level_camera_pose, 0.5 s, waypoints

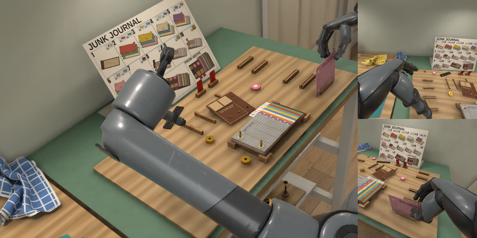R 367 667 1101, -27 88 -39, -74 7 67, 23, tips 17 28 123, 25 67 124, 6 68 124, -14 67 121. L -123 494 650, 34 79 51, 90 -12 -41, 96, tips 17 13 122, 29 -106 123, 6 -107 125, -18 -107 121. Base. Camera 1581, -9 61 79, 99 14 0
R592667525473588461426507567023t500500500i500500500m500500500r500500500 L469624413534579551590488459096t500500500i500500500m500500500r500500500 B500500500

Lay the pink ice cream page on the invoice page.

R591670524473588461426507567018t500498501i500499501m500499500 L470623412
